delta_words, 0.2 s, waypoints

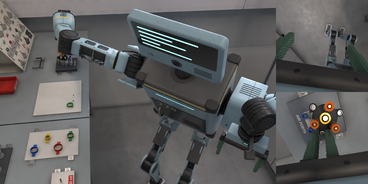R -405 865 1328, -7 98 -19, -100 -8 -4, 14. L 340 707 484, 0 100 0, -85 0 53, 110. Base. Camera 951, 2 66 75, 100 -3 0

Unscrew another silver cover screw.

R right 1 tipnear 2 cw 29 tipright 6 open 10 L right 0 B500500500
